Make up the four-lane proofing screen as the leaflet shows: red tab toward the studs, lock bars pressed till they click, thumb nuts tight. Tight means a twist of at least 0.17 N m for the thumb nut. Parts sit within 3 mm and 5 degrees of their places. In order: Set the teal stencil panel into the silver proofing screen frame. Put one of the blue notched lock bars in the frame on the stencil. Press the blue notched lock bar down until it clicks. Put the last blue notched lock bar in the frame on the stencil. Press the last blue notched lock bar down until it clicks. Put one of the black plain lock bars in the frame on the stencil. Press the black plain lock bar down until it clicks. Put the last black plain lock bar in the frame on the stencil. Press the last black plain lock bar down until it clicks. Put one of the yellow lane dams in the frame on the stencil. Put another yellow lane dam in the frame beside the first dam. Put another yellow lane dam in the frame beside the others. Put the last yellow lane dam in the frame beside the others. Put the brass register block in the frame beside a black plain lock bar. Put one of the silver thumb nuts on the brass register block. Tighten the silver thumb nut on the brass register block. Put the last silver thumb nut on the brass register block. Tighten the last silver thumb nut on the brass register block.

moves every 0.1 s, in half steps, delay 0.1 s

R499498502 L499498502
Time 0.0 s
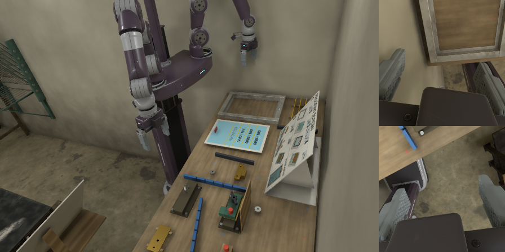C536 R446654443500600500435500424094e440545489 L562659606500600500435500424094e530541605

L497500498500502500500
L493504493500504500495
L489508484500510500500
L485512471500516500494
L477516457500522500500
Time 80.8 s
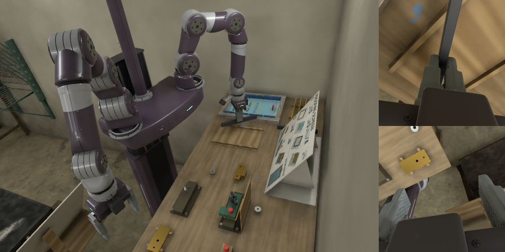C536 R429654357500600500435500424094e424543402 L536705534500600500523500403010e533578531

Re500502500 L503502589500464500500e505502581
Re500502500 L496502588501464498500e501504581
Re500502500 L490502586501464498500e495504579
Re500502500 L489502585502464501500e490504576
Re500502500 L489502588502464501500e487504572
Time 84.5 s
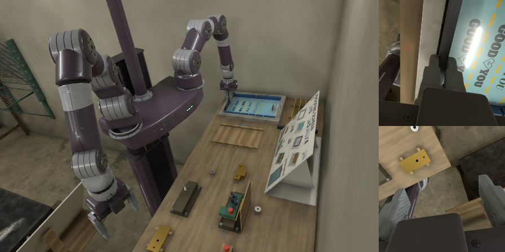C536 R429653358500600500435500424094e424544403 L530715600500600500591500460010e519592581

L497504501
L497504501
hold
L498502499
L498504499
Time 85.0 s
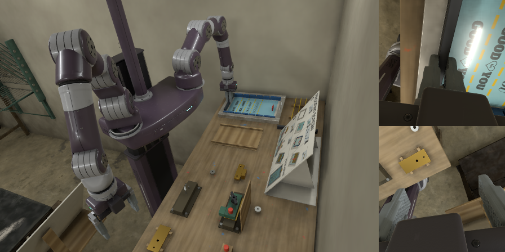C536 R429653358500600500435500424094e424544403 L530717601500600500591500460010e518593581

L500504500
L500502500
hold
hold
hold
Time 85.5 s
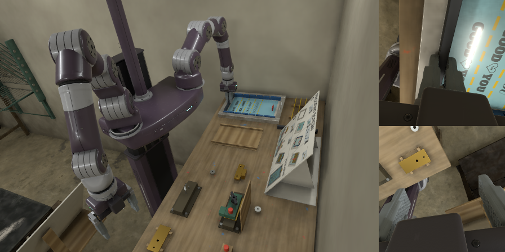C536 R429653358500600500435500424094e424544403 L530718601500600500591500460010e519594581

L498500499
L498502499
hold
L497500501500500500515
L497500501500500500507
hold
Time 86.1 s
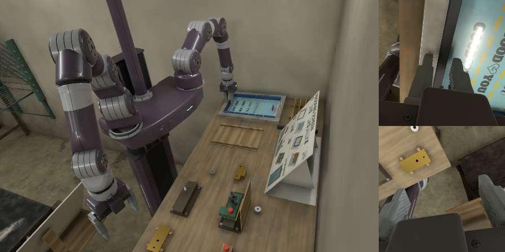C536 R429653358500600500435500424094e424544403 L530719601500600500591500460025e518595582

hold
hold
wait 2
L501490498
L501482498500500500492
L499486497
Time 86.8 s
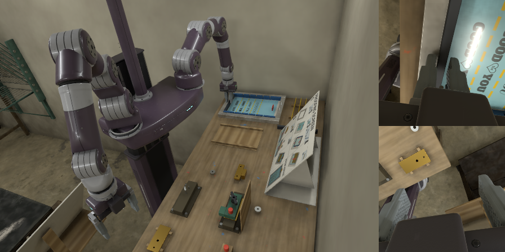C536 R429653358500600500435500424094e424544403 L530717601500600500591500460017e518594582

L499494497500500500491
L501498498
L502498497
L501498498
hold
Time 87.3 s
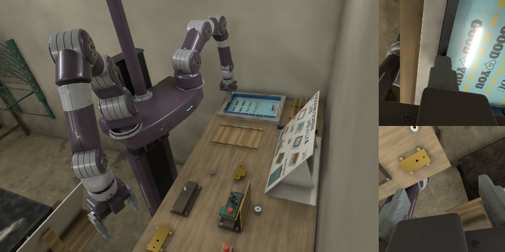C536 R429653358500600500435500424094e424544403 L530716600500600500592500460000e519593581

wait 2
L500500500
L501504498
L499506497
L498506499
hold
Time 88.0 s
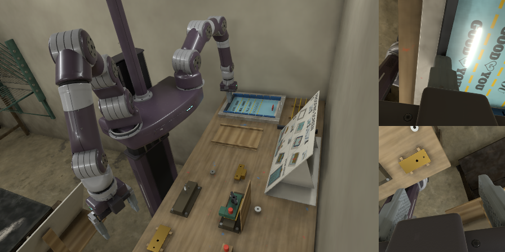C536 R429653358500600500435500424094e424544403 L530717600500600500591500460000e519594581

L498502499
L498504499
L499504497
L499506497
L499508497
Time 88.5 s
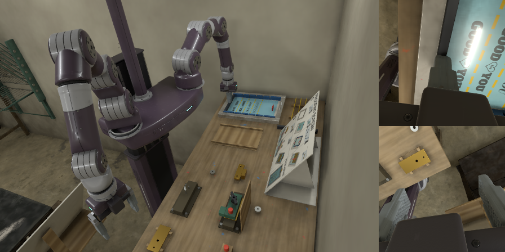C536 R429654357500600500435500424094e424544403 L530718600500600500592500460000e519594581

L499510497
L499512497
L501514498
L501516498498500499500
L500518500
L501520498500500500500
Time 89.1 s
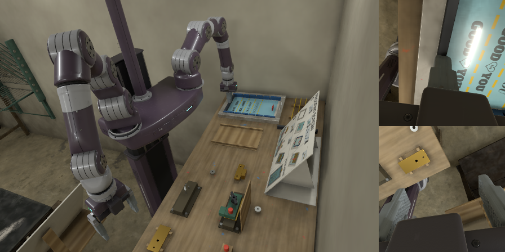C536 R429654357500600500435500424094e424544402 L530718600500600500591500460000e519595581

L501522498
L502502501
hold
hold
hold
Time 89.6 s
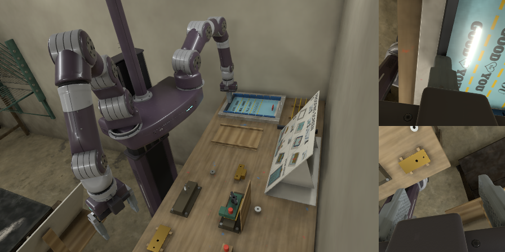C536 R429654358500600500435500424094e424544403 L530718600500600500591500460000e519594581

hold
hold
L499494497500500500514
L498484496500500500509
L502464494500502500500
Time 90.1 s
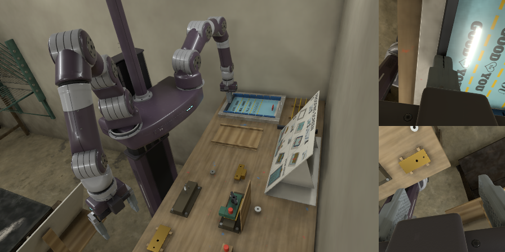C536 R429653358500600500435500424094e424544403 L530718600500600500591500460013e519594581

L506450490500506500497
L520456472500518500500
L534468458499528502500
L541482450499532502500
L541490450500534500500
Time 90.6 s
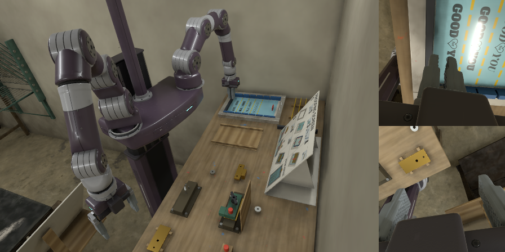C536 R429653358500600500435500424094e424544403 L535708595500600500586500449011e522584576

L540494452498536499500
L542494453498534499503
L541496450498534499500
L542496449500534500500
L544496450500534500500
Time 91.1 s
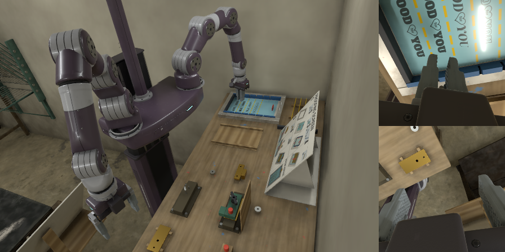C536 R429653358500600500435500424094e424544403 L546706582500600500565500424014e531582567

L543496451498534499500
L541496450498534499500
L542498449498534499503
L544498450498534499500
L543500451500534500500
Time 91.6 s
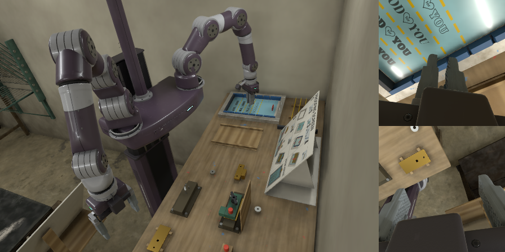C536 R429654357500600500435500424094e424544403 L558705568500600500537500407014e540582556

L542498453500534500500
L543498451498534499500
L541496450498534499500
L540496452498534499500
L542494453498534499500
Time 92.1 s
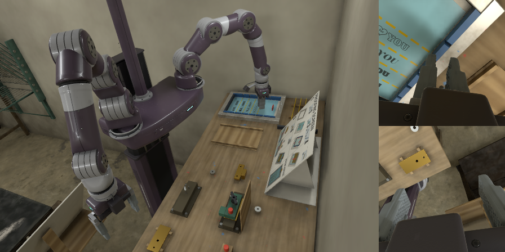C536 R429654357500600500435500424094e424544403 L570705554499600500505500400017e546583545

L543494451498534499500
L543496451499534497503
L545500448499534497500
L547506440500532500500
L547512433500528500500
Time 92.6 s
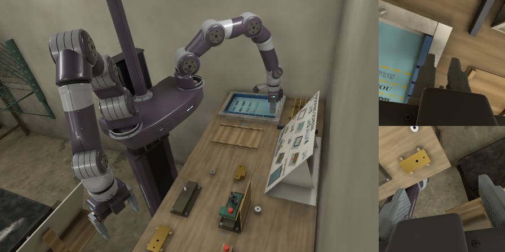C536 R429654357500600500435500424094e424544403 L583705541500600500473500404020e551585534

L539520439498518499500
L526526452
L515522469
L508514484
hold
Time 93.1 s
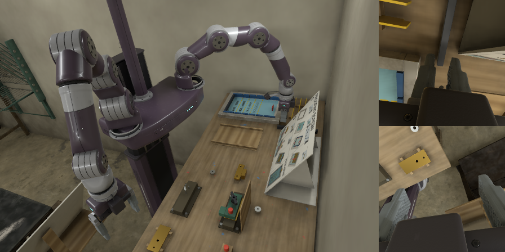C536 R429654357500600500435500424094e424544403 L592710526499600500459500409020e556594524

L498500499
hold
hold
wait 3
L498498503
hold
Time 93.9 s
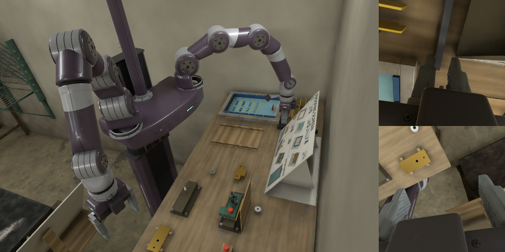C536 R429654357500600500435500424094e424544403 L593711525500600500460500408020e556595523

hold
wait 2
L497502501
L497506501
L500508500
L500510500
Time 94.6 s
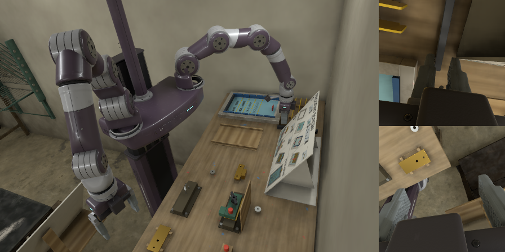C536 R429654357500600500435500424094e424544403 L592712526500600500460500408020e556595523

L500510500501498498500
L500510500
L499510502
L499508502
L499508502
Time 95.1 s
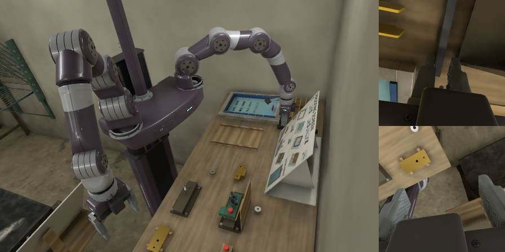C536 R429654357500600500435500424094e424544403 L593716526500600500460500408020e557598523

L497510501
L497510501
L500510500
L500508500
L497510501
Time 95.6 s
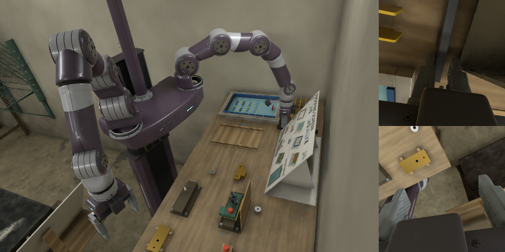C536 R429654357500600500435500424094e424544403 L593719526500600500460500408020e557601523

L497510501
L499508502
L500506500
L497504501
L497502501
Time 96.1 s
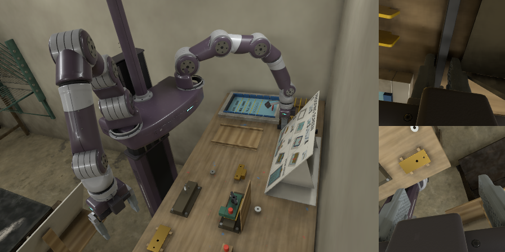C536 R429654357500600500435500424094e424544403 L593722526500600500460500408020e557604523

hold
hold
L499498502500500500480
hold
hold
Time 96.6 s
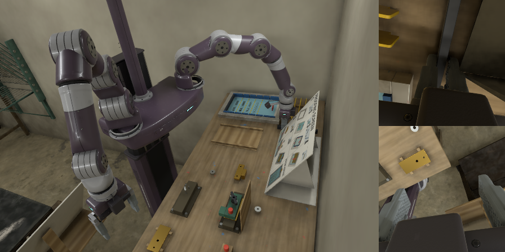C536 R429654357500600500435500424094e424544403 L593722526500600500460500408010e557604523

hold
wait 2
L497490501
L497482501
L496470502
L495456504500498500500
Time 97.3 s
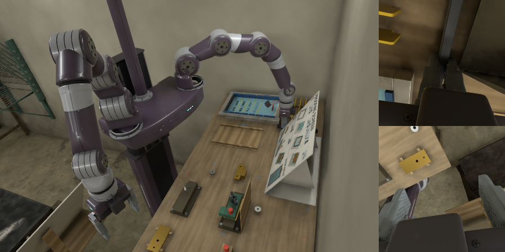C536 R429654357500600500435500424094e424544403 L593720526500600500461500408010e557603523

L495442508500494500500
L495434511499490502500
L494448517499482502500
L495470523500472500500
L496486526500468500500
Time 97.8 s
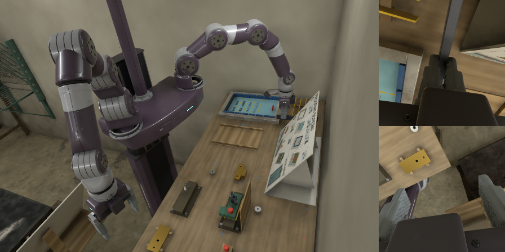C536 R429654357500600500435500424094e424544403 L592706529500600500471500404010e555590525

L496492526500468500500
L495496523500468500500
L493498522500466500500
L494498520500466500500
L496498521500468500500
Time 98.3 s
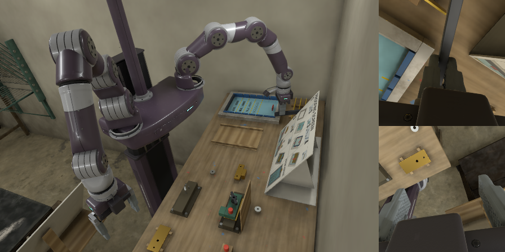C536 R429654357500600500435500424094e424544403 L591705535500600500502500400010e554589529

L495498523500468500500
L495498523501468498500
L493496522501468498500
L494496520500468500500
L496498521500468500500
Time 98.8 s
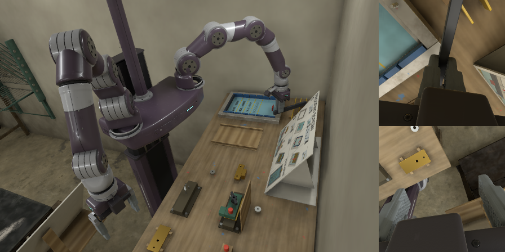C536 R429654357500600500435500424094e424544403 L590705541500600500533500406010e553588533

L498498522500468500500
L498498522500468500500
L496498521501468498500
L493498522501468498500
L495496523500468500500
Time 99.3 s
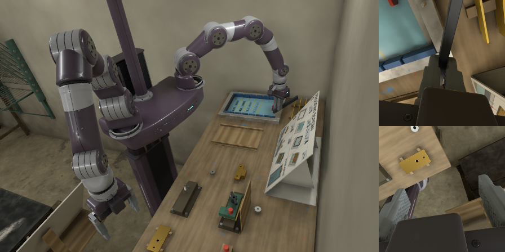C536 R429654357500600500435500424094e424544403 L589705547500600500560500420010e553589537

L497496524500468500500
L495498523500468500500
L495500523500466500500
L495500523501466498500
L495506523501468498500
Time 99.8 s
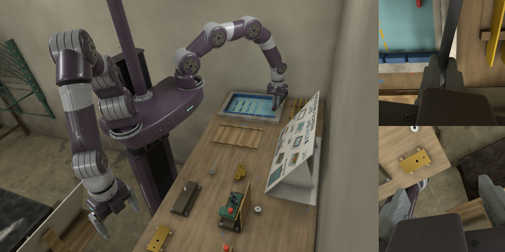C536 R429654357500600500435500424094e424544403 L589705553500600500582500443010e552590541

L495512523500470500500
L497524517500478500500
L500532512501490498500
L498528506501496498500
L499516502
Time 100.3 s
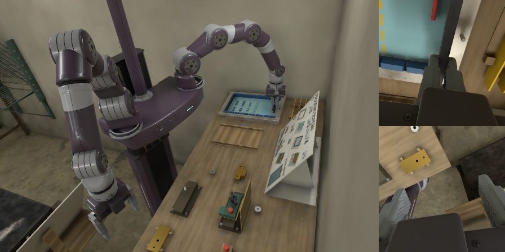C536 R429654357500600500435500424094e424544403 L588711558500600500592500460010e552595544

L498506499
hold
L497498501
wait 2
L499498502
L499500502
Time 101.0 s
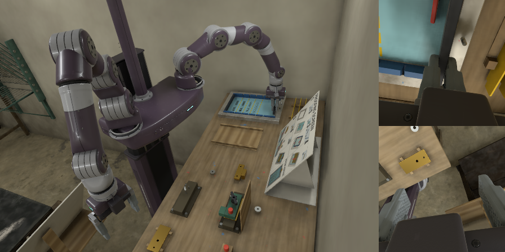C536 R429654357500600500435500424094e424544403 L588713558500600500592500461010e552598544

L499502502500502500500
L500502500
L500504500
L497508501
L497508501
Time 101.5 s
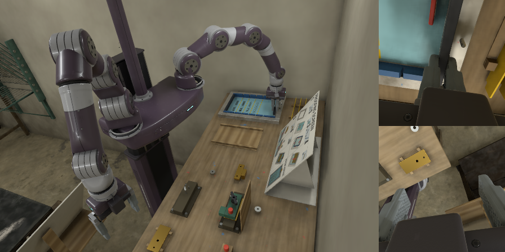C536 R429654357500600500435500424094e424544403 L589714558500600500592500460010e552599544

L497506501
L498506499
L499506497
L499508497
L501508498
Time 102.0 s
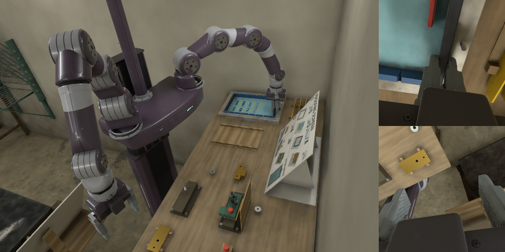C536 R429654357500600500435500424094e424544403 L589716558500600501592500460010e553601544

L501506498
hold
L498502499
L497502501
hold
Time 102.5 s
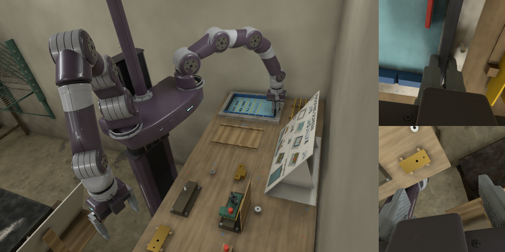C536 R429654357500600500435500424094e424544403 L590718558500600501592500460010e553602544

hold
L498500499
hold
L497500498
hold
L498500496
L498500496496500502500
L497500498493500503500
hold
